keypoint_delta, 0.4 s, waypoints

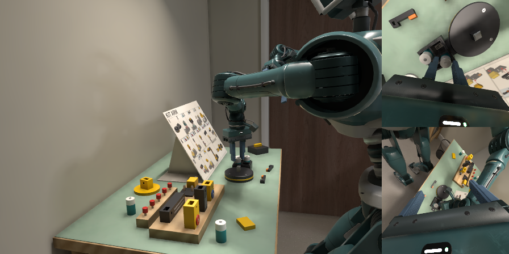R 314 87 1114, -28 70 -66, -71 -61 -34, 110. L 173 347 1140, 0 100 1, -89 0 -45, 33. Base. Camera 1164, -1 18 98, 100 5 0

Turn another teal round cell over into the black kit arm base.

R500500500 L489460460485500488516501501
